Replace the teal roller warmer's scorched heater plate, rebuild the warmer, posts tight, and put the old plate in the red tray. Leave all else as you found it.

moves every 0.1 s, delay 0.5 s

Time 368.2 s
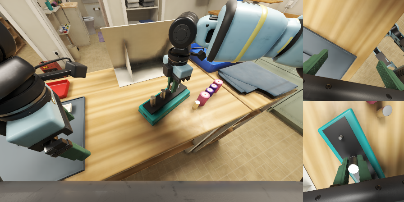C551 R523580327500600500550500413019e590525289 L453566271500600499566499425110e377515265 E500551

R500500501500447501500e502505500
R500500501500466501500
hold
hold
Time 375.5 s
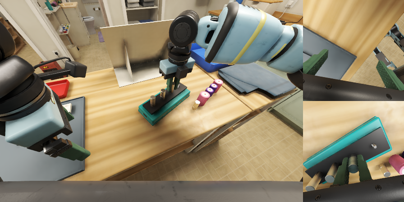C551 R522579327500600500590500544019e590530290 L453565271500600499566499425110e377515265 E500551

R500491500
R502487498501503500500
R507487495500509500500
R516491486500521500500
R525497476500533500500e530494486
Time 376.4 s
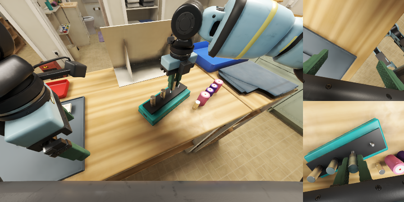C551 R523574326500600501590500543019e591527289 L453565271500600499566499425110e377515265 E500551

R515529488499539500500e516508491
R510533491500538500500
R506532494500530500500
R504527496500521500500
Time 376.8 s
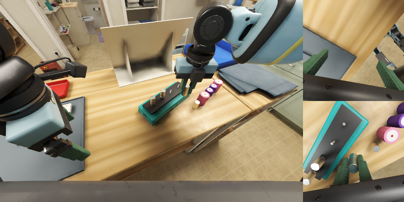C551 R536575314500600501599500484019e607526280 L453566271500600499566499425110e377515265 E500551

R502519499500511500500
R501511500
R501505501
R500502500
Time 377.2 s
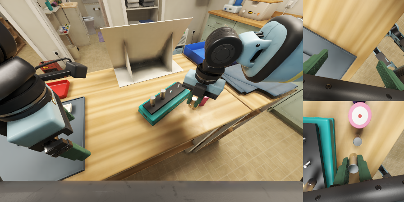C551 R542586310500600501579500438019e612529278 L453566271500600499566499425110e377515265 E500551

hold
hold
R500499500500500500517
hold
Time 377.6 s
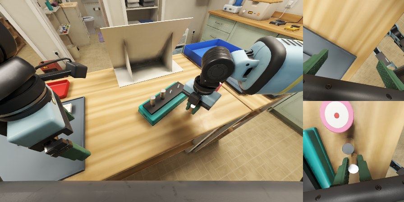C551 R543595309500600501565500424019e613533278 L453566271500600499566499425110e377515265 E500551

hold
hold
R500499500
R500492500
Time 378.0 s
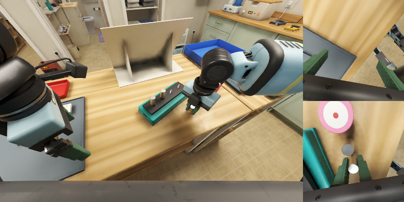C551 R543595309500600501565500424019e613533278 L453566271500600499566499425110e377515265 E500551

R500483500500501500500
R500473500500506500500
R499468501500513500500e499482497
R498472501500524500500e496480498
R496479501500535500500
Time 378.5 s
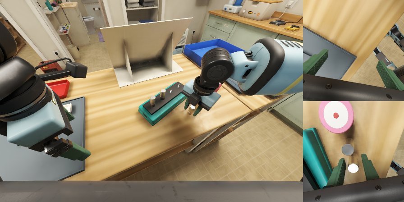C551 R543595309500600501565500424036e613533278 L453566271500600499566499425110e377515265 E500551

R495482501500541500500
R495483501499542500503
R494484501499542500500e491485501
R493485502500543500495e491483500
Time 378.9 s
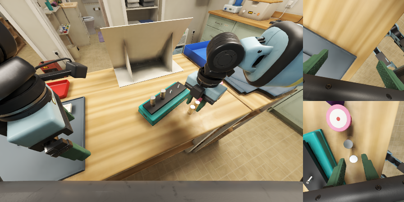C551 R543583309500600501554501416036e613526276 L453566271500600499566499425110e377515265 E500551

R491487502500543500500e490485501
R489490502500542500500e489488503
R488492503500542500500e487489504
R487494504500542500500e486489504
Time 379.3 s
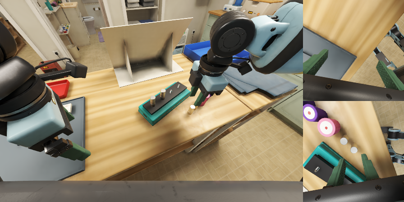C551 R541576309500600500505500400039e611522277 L453566271500600499566499425110e377515265 E500551

R485496505500543500500e485489504
R484498505500543500500e482489505
R483500506500542500500e482490505
R483500506500542500500e482491505
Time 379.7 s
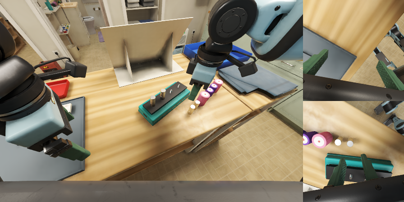C551 R537570309501600500445500416034e607516277 L453566271500600499566499425110e377515265 E500551

R482500506500542500500e482491504
R482500506500543500500e481490503
R482500505500543500500e480490503
R483500505501542500500e482490502
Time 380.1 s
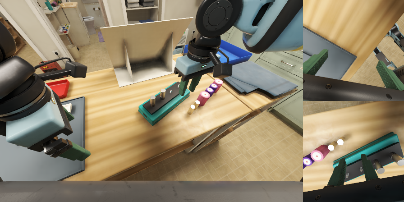C551 R531568311501600499406500465034e600511279 L453566271500600499566499425110e377515265 E500551

R482501504501542500500
R482501504500542500500e484502506
R484500505500538501500
R487500505500532501500
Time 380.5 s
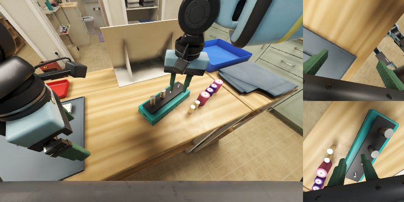C551 R522568314500600499406501535034e590506282 L453565271500600499566499425110e377514265 E500551

R492500503501520500500
R497500500
R500500500500501500500
hold
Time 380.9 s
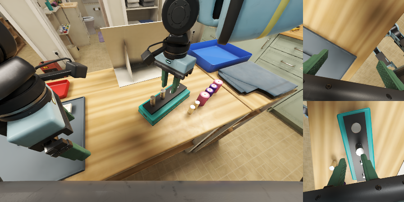C551 R515569316500600499438501578034e584505283 L453566271500600499566499425110e377515265 E500551

R500501500500500500503
R501508500
R501516500500500500495
R501521500
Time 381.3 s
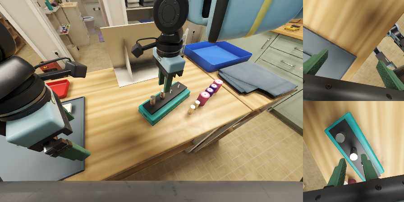C551 R511569318500600500465500594034e580504284 L453566271500600499566499425110e377515265 E500551

R500521500
R500519500
R500515500
R500509500e499501501
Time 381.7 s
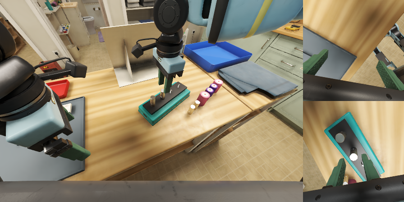C551 R511570318500600500465500594037e580505284 L453566271500600499566499425110e377515265 E500551

hold
hold
R500500500500500500480
hold
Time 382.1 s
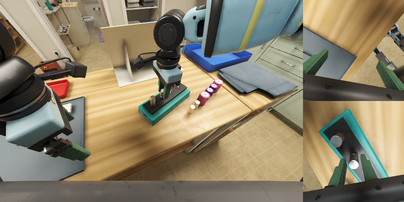C551 R511578318500600500465500594032e580509286 L453566271500600499566499425110e377515265 E500551

hold
hold
R500500499500496500500
R500500499500476500500
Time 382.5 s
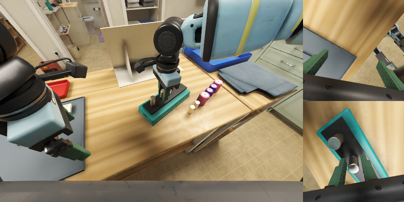C551 R511581318499600500465500594032e580509286 L453566271500600499566499425110e377515265 E500551

R500500499500455500490e503509503
R500499499500445500500
R500499499500444500500
R500499499500443500500e503509503
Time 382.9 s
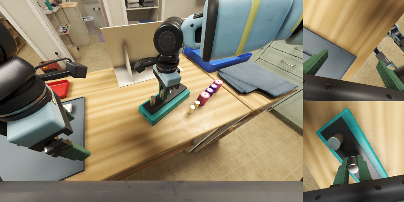C551 R511581318499600500465500594019e580509286 L453566271500600499566499425110e377515265 E500551

R501499499500443500500
R501499499500443500500
R501499499500443500500e502510503
R501499499500443500500
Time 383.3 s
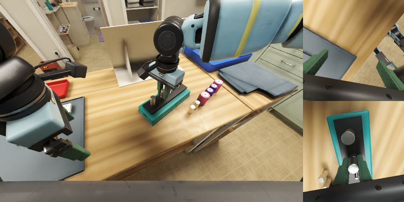C551 R511581317500600500416500554019e582514288 L453565271500600499566499425110e377515265 E500551

R501499499500443500500e502508502
R502499499500443500500
R502499499500443500500e503506501
R502499499500444500500
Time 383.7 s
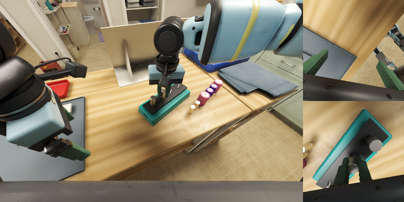C551 R512581317500600499401500485019e583517289 L453566271500600499566499425110e377515265 E500551

R502499499500444500500
R502499500500443500500e503507501
R502499500500443500500
R502499500500443500500
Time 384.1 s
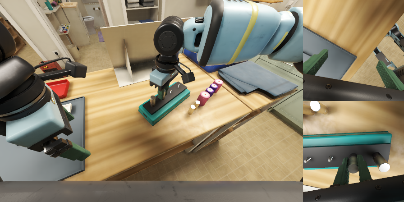C551 R512581317500600500445500416019e584521290 L453566271500600499566499425110e377515265 E500551

R502499500500443500500e501506501
R502499500500443500500
R501499501500444500500
R501499501500444500500e500505501
